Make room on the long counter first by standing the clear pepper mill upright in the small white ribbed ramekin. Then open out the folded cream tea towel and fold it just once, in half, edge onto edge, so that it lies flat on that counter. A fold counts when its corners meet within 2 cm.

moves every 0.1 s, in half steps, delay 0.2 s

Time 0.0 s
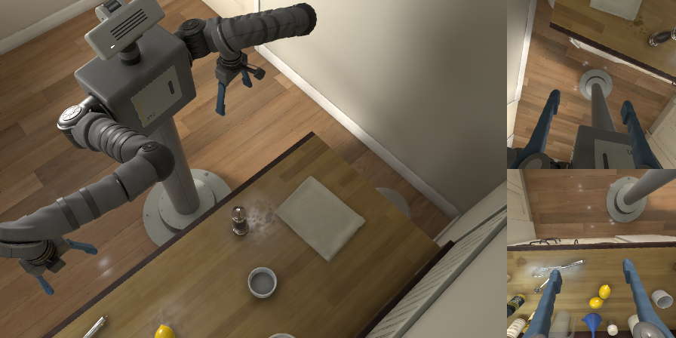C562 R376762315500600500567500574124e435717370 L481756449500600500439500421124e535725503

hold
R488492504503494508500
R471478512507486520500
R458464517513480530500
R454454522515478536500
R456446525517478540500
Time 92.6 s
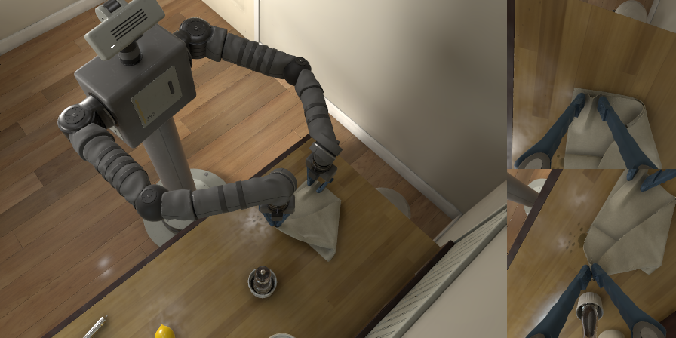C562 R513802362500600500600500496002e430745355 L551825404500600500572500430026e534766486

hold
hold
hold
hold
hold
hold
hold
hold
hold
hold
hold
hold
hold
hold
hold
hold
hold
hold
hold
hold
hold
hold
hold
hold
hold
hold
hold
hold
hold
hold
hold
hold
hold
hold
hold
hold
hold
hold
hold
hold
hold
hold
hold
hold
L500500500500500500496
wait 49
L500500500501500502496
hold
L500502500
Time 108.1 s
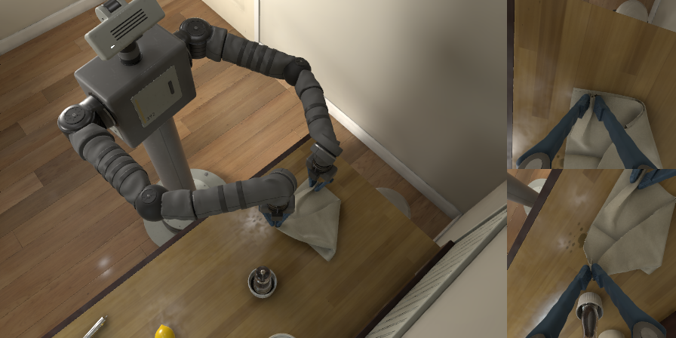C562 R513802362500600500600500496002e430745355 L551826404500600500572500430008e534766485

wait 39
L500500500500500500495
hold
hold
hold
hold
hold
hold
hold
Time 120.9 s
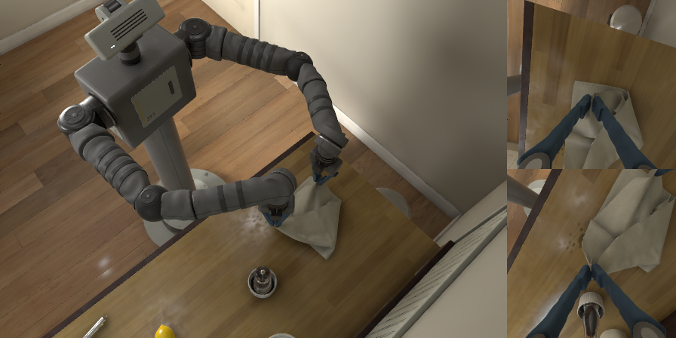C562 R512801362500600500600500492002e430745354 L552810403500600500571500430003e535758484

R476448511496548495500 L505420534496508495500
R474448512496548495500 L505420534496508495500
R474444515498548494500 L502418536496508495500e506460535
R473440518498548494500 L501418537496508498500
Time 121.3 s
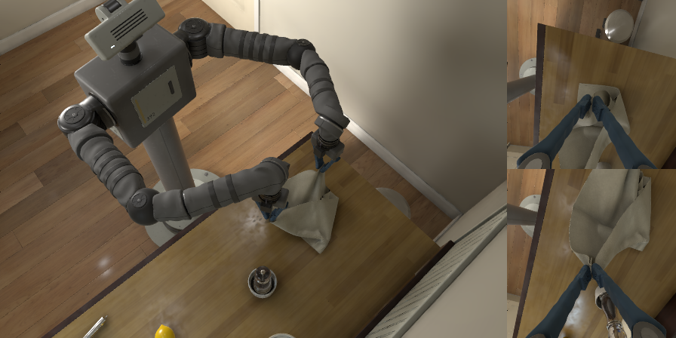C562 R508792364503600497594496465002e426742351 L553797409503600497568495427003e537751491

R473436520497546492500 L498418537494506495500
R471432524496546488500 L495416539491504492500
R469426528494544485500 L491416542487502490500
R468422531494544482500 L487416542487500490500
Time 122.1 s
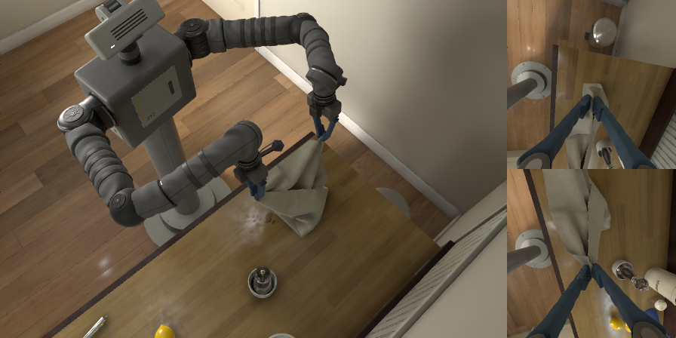C562 R498769372515598487561480423002e418733347 L551769422513598485563480425003e538739507

R466414538493544480500e481428514 L483414543486500488500
R465416536494544482500e480424520 L483414543486500488500
R466416538494544479500e481420524 L481416544486500488500
R468420537494542479500e478420527 L480418543484500489500
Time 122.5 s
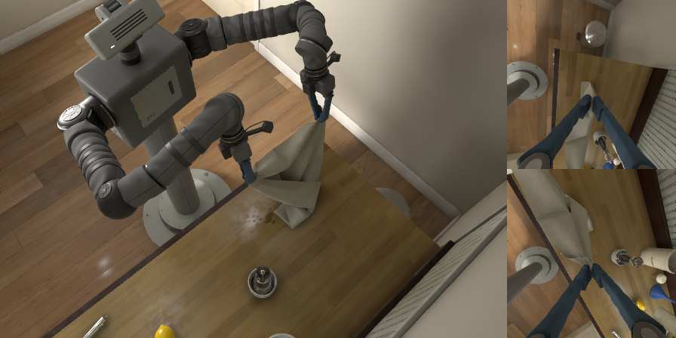C562 R493754378522595478536471412002e414722347 L549754430520595477561469427003e537734517

R466422538498540477500e478432524 L480422543483500488500
R466424538500538473500e478442521 L479424541485500486500
R467426540501538472500e474444522 L477428540486500488500
R468428537502538469500e475444524 L476428538486500488500
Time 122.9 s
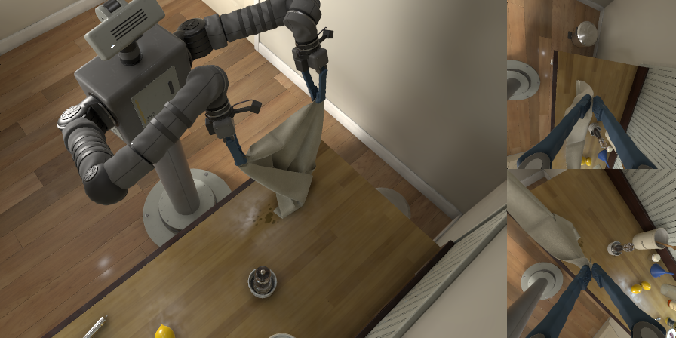C562 R487741385528591469510465407002e410709351 L545741437527591468559458431003e535730525

R469430538502538469500e473442528 L475428536486500488500
R467430540502538469500e471438532 L475428539485500486500
R467430540503536470500e472438536 L473430538485500486500
R467430540503536470500e470436543 L475430539485500486500
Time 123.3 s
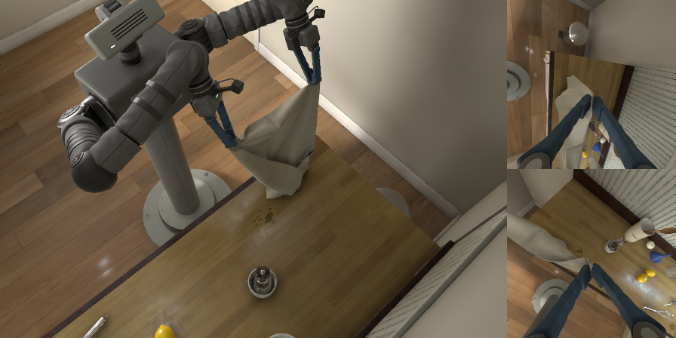C562 R482729391537585462483467407002e406700355 L541728444533585460555448435003e533727532

R469430538503536470500e468436547 L476430538486500488500
R466430538502538469500 L475428539486500488500
R466428538502538469500e463434558 L473428538486500488500
R468432537501536472500e465438559 L475434536486500488500
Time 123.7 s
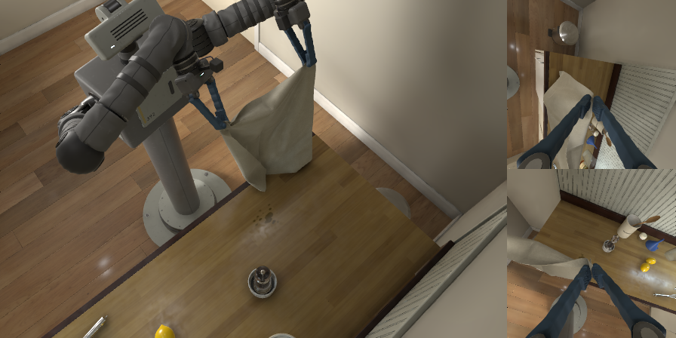C562 R476717398542579455458473413002e401689362 L537717450540579453551438440003e531724537

R478452527502526479500 L482454526488500491500e486486525
R488476514 L491476514
L500492503
hold
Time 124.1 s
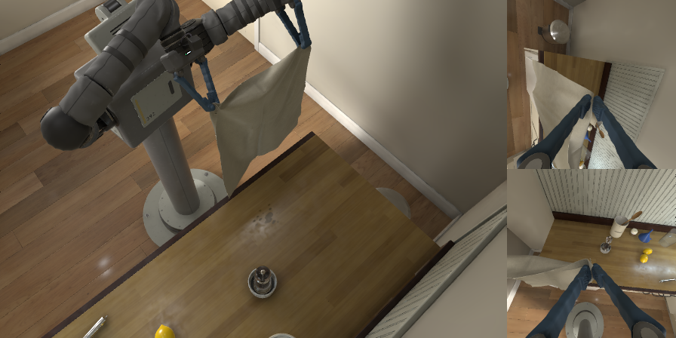C562 R471706404545572447439482423002e395679371 L533706456545572447547431445003e528721541

hold
hold
L500500500
hold
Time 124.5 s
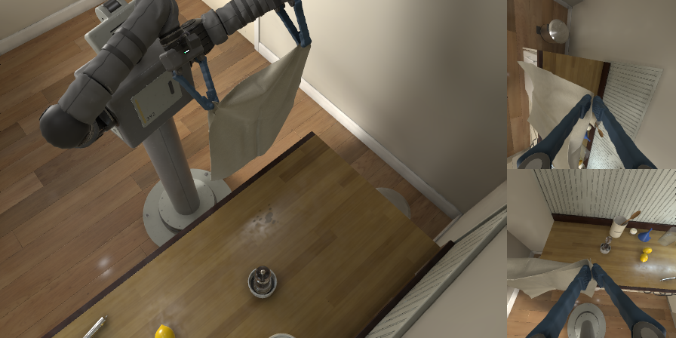C562 R471706404545572447438483424002e395678372 L533706456545572447546431445003e528720543

hold
hold
hold
hold
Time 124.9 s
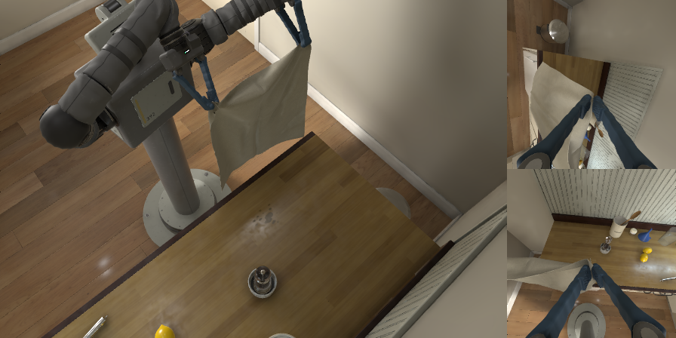C562 R471706404545572447438482424002e395678372 L533706456545572447546431445003e528720543

hold
hold
hold
hold
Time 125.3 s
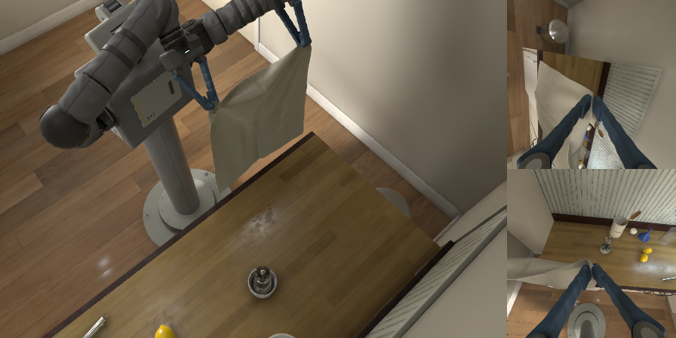C562 R471706404545572447438482424002e395678372 L533706456545572447546431445003e528720543

hold
hold
hold
hold
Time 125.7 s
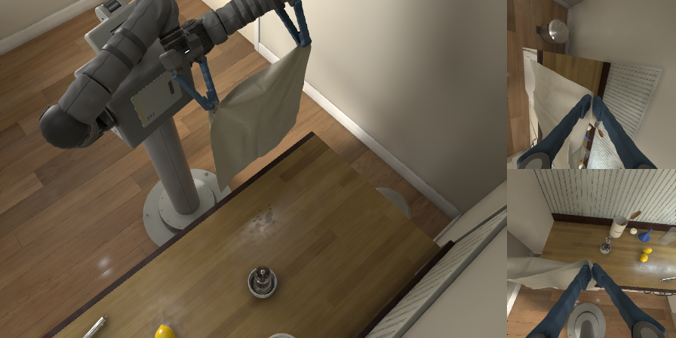C562 R471706404545572447438482424002e395678372 L533706456545572447546431445003e528720543

R502544499512508503500 L502544499509500508500
R504588495526516508500 L504588495519500516500
R508622491536524511500 L508624491527500522500
R509630488540526510500 L509632488528500524500
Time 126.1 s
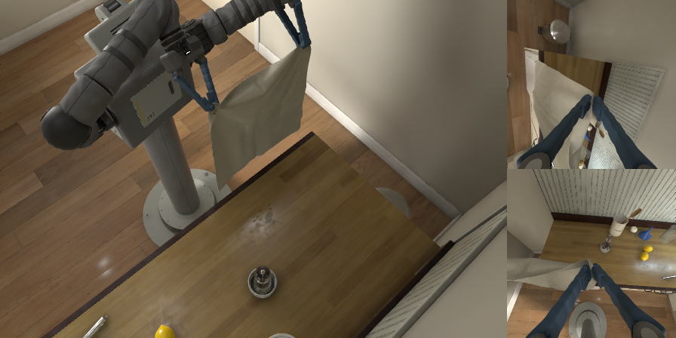C562 R471709404543574448436485424002e396679371 L533709456543574448548433443003e528720543

R512628486538526511500 L512630483528500524500
R519626478537522512500e552608433 L519626476527500522500
R529622466530516513500 L531622464523500520500
R536618458523508510500 L539616455519500516500
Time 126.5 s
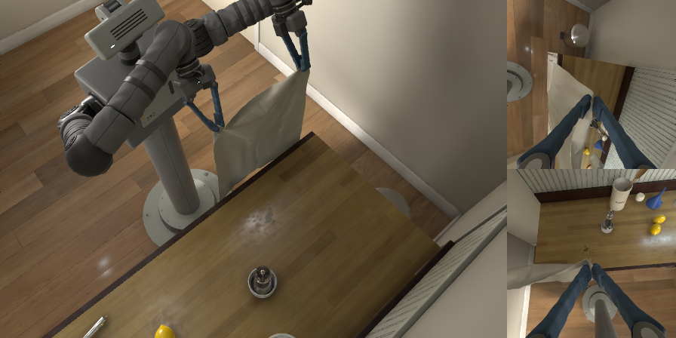C562 R473731402532586461427496432002e405692361 L535731454533586461556449434003e530726542

R541612449516502511500 L545612446515500514500
R548608441513500510500 L551608439513500510500
R553606437513500510500 L557606432513500510500
R553606435513500510500 L558606431512500509500e521542434
